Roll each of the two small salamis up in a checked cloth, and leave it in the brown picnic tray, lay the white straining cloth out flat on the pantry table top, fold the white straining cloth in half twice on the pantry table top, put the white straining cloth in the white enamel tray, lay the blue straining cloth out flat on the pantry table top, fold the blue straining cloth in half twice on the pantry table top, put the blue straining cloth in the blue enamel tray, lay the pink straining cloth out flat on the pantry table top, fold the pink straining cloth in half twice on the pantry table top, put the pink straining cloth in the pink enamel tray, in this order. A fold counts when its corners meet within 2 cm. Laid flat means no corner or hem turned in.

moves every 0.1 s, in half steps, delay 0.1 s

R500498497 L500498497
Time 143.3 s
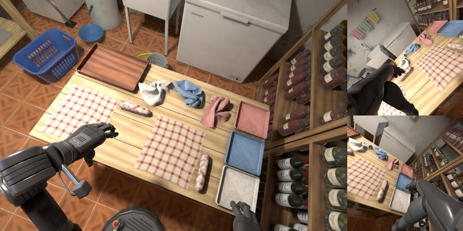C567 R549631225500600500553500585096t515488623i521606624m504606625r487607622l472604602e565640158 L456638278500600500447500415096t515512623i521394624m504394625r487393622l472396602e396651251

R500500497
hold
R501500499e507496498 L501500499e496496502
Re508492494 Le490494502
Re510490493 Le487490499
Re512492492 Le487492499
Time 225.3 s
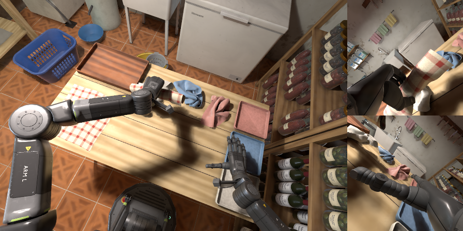C567 R582697280505597525517474595096t623505532i527643597m504653602r482645597l460622586e611632177 L498671352500596527464526410041t518487625i520430626m504430627r488435621l472438609e414621291

hold
L497496497
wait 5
B500501500
B500503500
B501504500
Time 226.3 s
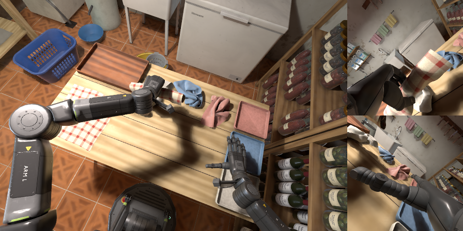C567 R582697280505597525517474595096t623505532i527643597m504653602r482645597l460622586e611632177 L498670353499596528464526410041t518487625i520430626m504430627r488435621l472438609e414621291

B501505500
B500505500
B500506500
B501507500
B501508500
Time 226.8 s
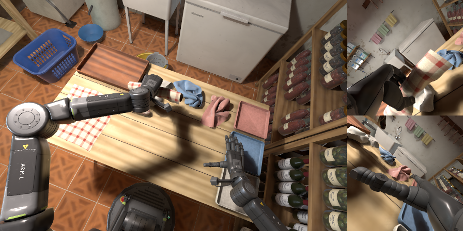C567 R579697281505597525517474595096t623505532i527643597m504653602r482645597l460622586e609632178 L496670354499596528464526410041t518486625i520429626m504430627r488435621l472438609e412621292

L497496500 B501509500
B501509500
B501509500
B501510500
B501511500
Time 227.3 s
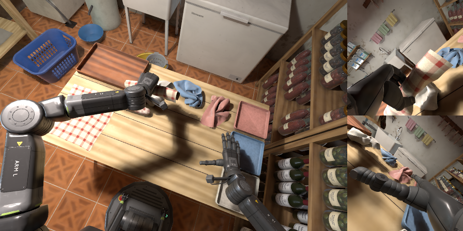C567 R575697283505597525517474595096t623505532i527643597m504653602r482645597l460622586e605632180 L491670356499596528464526410041t518487625i520430626m504430627r488435621l472438609e408621294

B501511500
B501511500
B501511500
B501511500
B501510500
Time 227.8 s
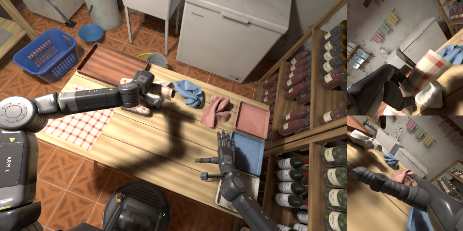C567 R570697285505597525517474595096t623505532i527643597m504653602r482645597l460622586e599632183 L486670359499596528464526410041t518487625i520430626m504430627r488435621l472438609e402621297

B501510500
B501510500
B501510500
B501510500
B500509500
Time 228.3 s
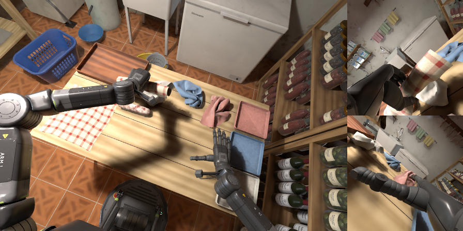C567 R565697288505597525517474595096t623505532i527643597m504653602r482645597l460622586e594632185 L481670361499596528464526410041t518487625i520429626m504430626r488435621l472438609e398621299

B500508500
B501508500
B501507500
B501506500
B500505500
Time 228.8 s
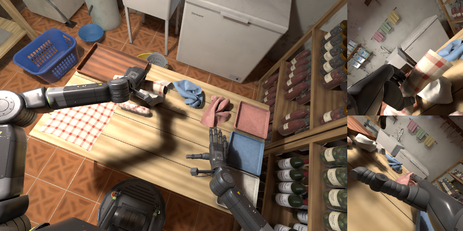C567 R561697289505597525517474595096t623505532i527643597m504653602r482645597l460622586e590632187 L477670363499596528464526411041t518487625i520429626m504430626r488435621l472438609e394621301

B500504500
B500503500
B500502500
hold
B500501500
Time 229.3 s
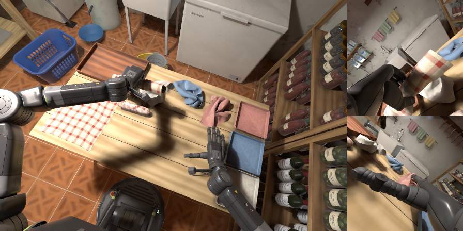C567 R559697290505597525517474595096t623505532i527643597m504653602r482645597l460622586e589632188 L475670363499596528464526410041t518487625i520429626m504431626r488435621l472438609e392621302

hold
B501502500
B501503501
B500504500
B500505500
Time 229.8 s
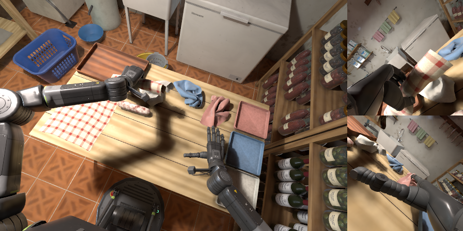C567 R559697291505597525517474595096t623505532i527643597m504653602r482645597l460622586e588632188 L475670364499596528464526410041t518487625i520429626m504431626r488435621l472438609e391621302

B501506500
B501507500
B501508500
B501509500
B501509500
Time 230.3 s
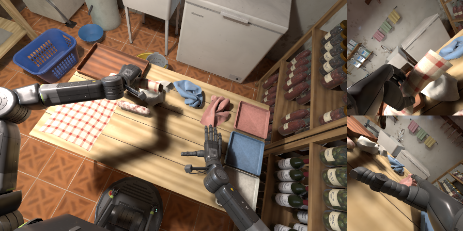C567 R555697292505597525517474595096t623505532i527643597m504653602r482645597l460622586e585632190 L472670365499596528464526410041t518487625i520429626m504431626r488435621l472438609e388621304

B500510500
B501510500
B501511500
B501511500
B501511500
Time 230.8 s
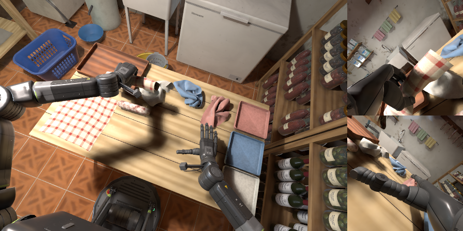C567 R551697294505597526516474595096t623505532i527643597m504653602r482645597l460622586e580632192 L467670367499596528464526410041t518487625i520429626m504431626r488435621l472438609e383621306

B501511500
B501511500
B501510500
B501510500
B501510500
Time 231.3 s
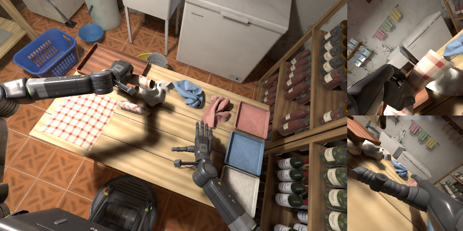C567 R545697297505597525516474595096t623505532i527643597m504653602r482645597l460622586e575632195 L462670370499596528464526410041t518487625i520429626m504431626r488435621l472438609e378621308

B501509500
B501508500
B501508500
B500507500
B500506500
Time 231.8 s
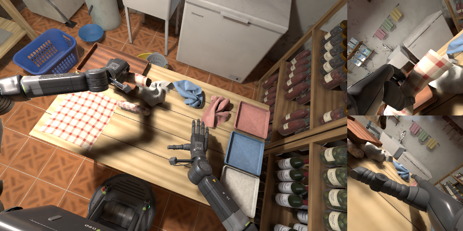C567 R541697299505597525516474595096t623505532i527643597m504653602r482645597l460622586e571632197 L457670372499596528464526410041t518487625i520429626m504431626r488435621l472438609e374621310

B500505500
B501505500
hold
B500502500
hold
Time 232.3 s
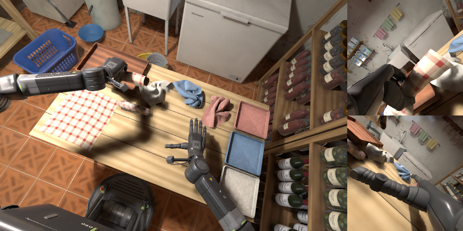C567 R538697300505597525517474595096t623505532i527643597m504653602r482645597l460622586e568632198 L455670373499596528464526410041t518487625i520429626m504431626r488435621l472438609e371621312

hold
B500501500
B500503500
B501504500
B501504500
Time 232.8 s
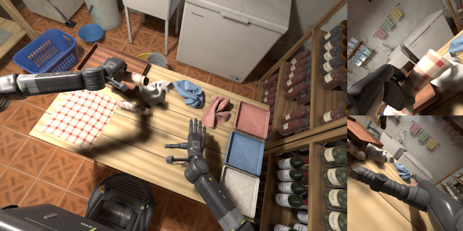C567 R538697300505597526517474595096t623505532i527643597m504653602r482645597l460622586e567632198 L454670373499596528464526410041t518487625i520429626m504431626r488435621l472438609e370621312

B501505500
B500506500
B500507500
B501508500
B501509500
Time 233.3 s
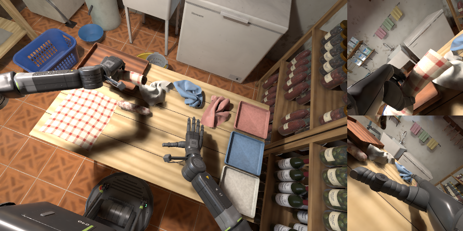C567 R535697301505597525516474595096t623505532i527643597m504653602r482645597l460622586e565632199 L452670375499596528464526410041t518487625i520429626m504431626r488435621l472438609e368621313

B501509500
B501510501
B501510500
B501510500
B501510500
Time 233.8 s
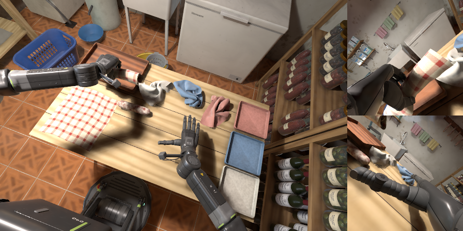C567 R531697304505597525516474595096t623505532i527643597m504653602r482645597l460622586e560632202 L447670377499596528464526410041t518487625i520429626m504431626r488435621l472438609e363621315

B501511500
B501511500
B501511500
B501511500
B501511500
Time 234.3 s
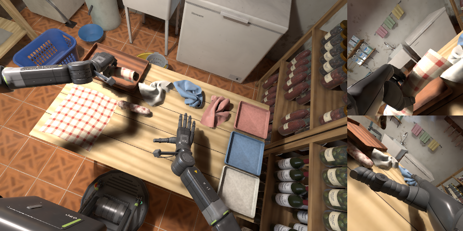C567 R526697306505597525516474595096t623505532i527643597m504653602r482645597l460622586e555632204 L442670379499596528464526410041t518487625i520429626m504431626r488435621l472438609e358621318

B501510500
B501509500
B501508500
B500508500
B500508500
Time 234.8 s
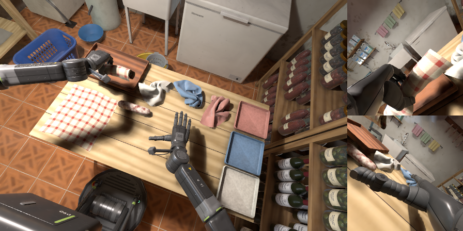C567 R521697309505597525516474595096t623505532i527643597m504653602r482645597l460622586e550632206 L437670382499596528464526410041t518487625i520429626m504431626r488435621l472438609e353621320

B501507500
B501506500
B500504500
B500503500
B500503500
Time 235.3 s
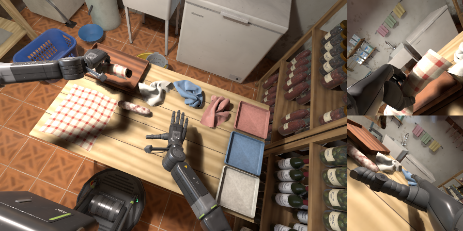C567 R517697310505597525516474595096t623505532i527643597m504653602r482645597l460622586e547632208 L434670383499596528464526410041t518487625i520430626m503431626r488435621l472438609e350621321

hold
hold
Li500518495 B501501500
B501502500
B500504500
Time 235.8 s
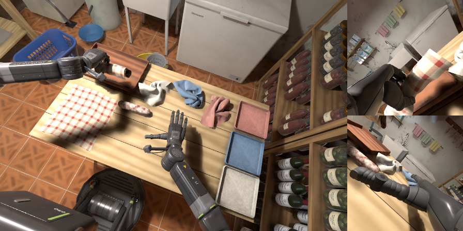C567 R517697310505597525516474595096t623505532i527643597m504653602r482645597l460622586e546632208 L433670383499596528464526410041t518486625i520430626m503431626r488434621l472438609e349621322

B500506500
B501508500
B501509500
B501509500
B501510500
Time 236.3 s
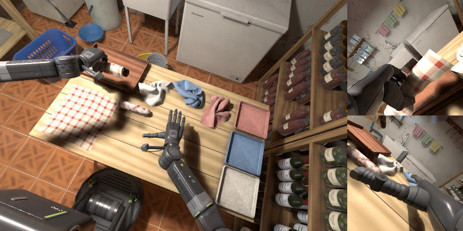C567 R514697312505597525516474595096t623505532i527643597m504653602r482645597l460622586e543632210 L430670385499596528464526410041t518486625i521430626m503431626r488434621l472438609e346621323

B501510500
B501510500
B501510501
B501510500
B500508500
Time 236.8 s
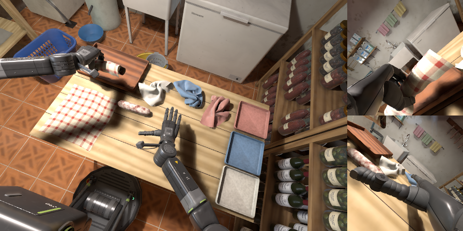C567 R509697314505597525516474595096t623505532i527643597m504653602r482645597l460622586e539632212 L425670387499596528464526410041t518486625i521430626m503431626r488434621l472438609e341621325

B500507500
B501505500
B501504500
hold
hold
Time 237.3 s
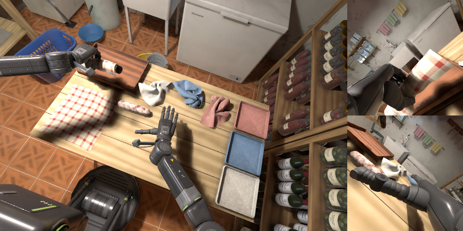C567 R506697316505597525516474595096t623505532i527643597m504653602r482645597l460622586e535632213 L422670389499596528464526410041t518486625i521430626m503431626r488434621l472438609e338621327

hold
hold
hold
hold
hold
hold
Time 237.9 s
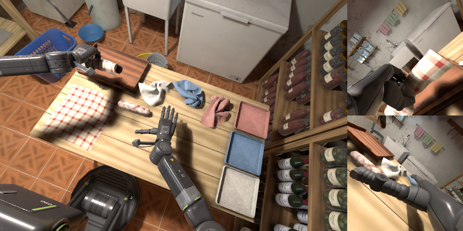C567 R506697316505597525516474595096t623505532i527643597m504653602r482645597l460622586e535632213 L422670389499596528464526410041t518486625i521430626m503431626r488434621l472438609e338621327

hold
hold
hold
hold
hold
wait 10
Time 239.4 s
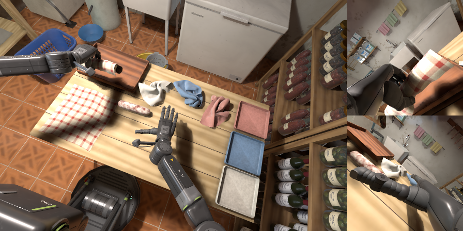C567 R506697316505597525516474595096t623505532i527643597m504653602r482645597l460622586e535632213 L422670389499596528464526410041t518486625i521430626m504431626r488434621l472438609e338621327

hold
hold
hold
hold
hold
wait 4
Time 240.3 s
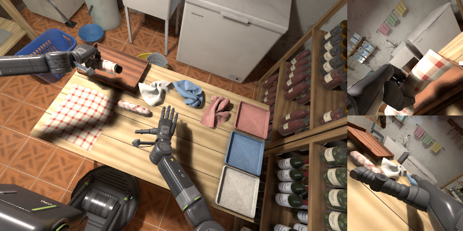C567 R506697316505597525516474595096t623505532i527643597m504653602r482645597l460622586e535632213 L422670389499596528464526410041t518486625i521430626m503431626r488434621l472438609e338621327

hold
hold
hold
hold
hold
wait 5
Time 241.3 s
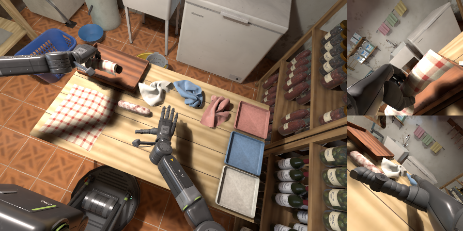C567 R506697316505597525516474595096t623505532i527643597m504653602r482645597l460622586e535632213 L422670389499596528464526410041t518486625i521430626m504431626r488434621l472438609e338621327

hold
hold
hold
hold
hold
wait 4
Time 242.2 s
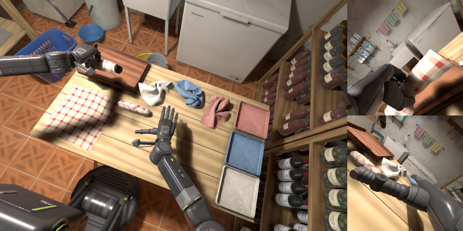C567 R506697316505597525516474595096t623505532i527643597m504653602r482645597l460622586e535632213 L422670389499596528464526410041t518486625i521430626m503431626r488434621l472438609e338621327

hold
hold
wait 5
L503502508
L509508522
L515514533
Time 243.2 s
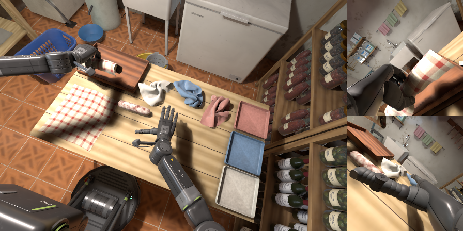C567 R506697316505597525516474595096t623505532i527643597m504653602r482645597l460622586e535632213 L422671389499596528464526410041t518486625i521430626m504431626r488434621l472438609e339621327

L519516542
L520518543
L520518543
L519516545
L519518545t499468492
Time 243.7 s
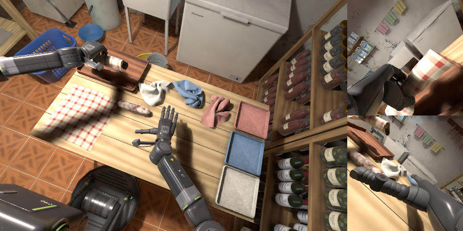C567 R506697316505597525516474595096t623505532i527643597m504653602r482645597l460622586e535632213 L427676400499596528464525410041t518486625i521429626m504431626r488435621l472438609e348626328

L517520543e554518498
L516524539
L511530532501500499500
L508538524500500497500
L505542515
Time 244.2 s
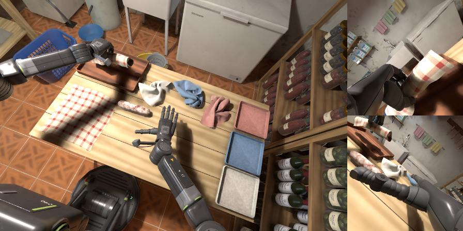C567 R506697316505597525516474595096t623505532i527643597m504653602r482645597l460622586e535632213 L432682410499596528464525410041t518487625i521430626m504431626r488435621l472438609e361631327

L503546508500500494500
L502550504
L497552503500500494500
L497552500497500492500
L496550499497500489500
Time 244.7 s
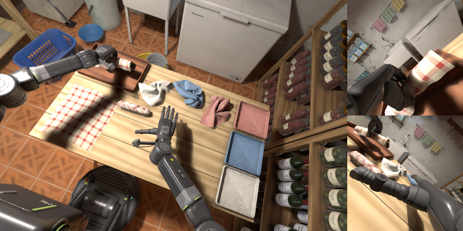C567 R506697316505597525516474595096t623505532i527643597m504653602r482645597l460622586e535632213 L434696414503596527465526410041t518487625i521430626m504431626r488435621l472438609e366640326

L497538500498500490500
L496524499498500493500r500502500
L497512497t500467492
L496504499
hold
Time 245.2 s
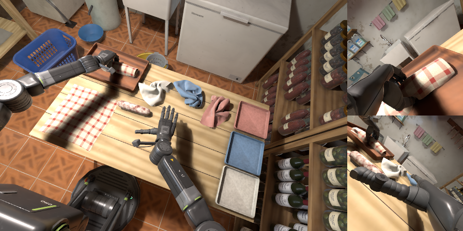C567 R506697316505597526516474595096t623505532i527643597m504653602r482645597l460622586e535632213 L434704414509596525466526410041t517487625i521430626m504431626r487433622l472438609e367646325

hold
hold
hold
hold
hold
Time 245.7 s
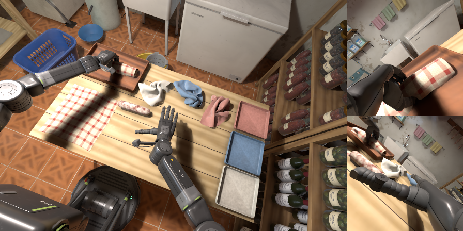C567 R506697316505597525516474595096t623505532i527643597m504653602r482645597l460622586e535632214 L434705414509596525466526410041t517487625i521430626m504431626r487433622l472438609e367647325

hold
hold
hold
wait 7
L497500497
L497498494t499475495i500511497m501504498r500498500l499495501
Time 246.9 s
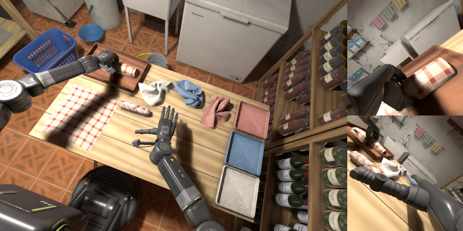C567 R506697316505597525516474595096t623505532i527643597m504653602r482645597l460622586e535632214 L434705414509596525466526410041t517487625i521430626m504431626r487433622l472438609e367647325

Lt498494500i500494500m500489500r500486501l499481501
L497498497t498511500i500479500m500481500r500475500l500474499
Lt499516500i500478499m500477499l501475497
Lt499518499i500482499m500483499r500485499l501485496
Lt500508499i500493499m500492499r500494499l501493498
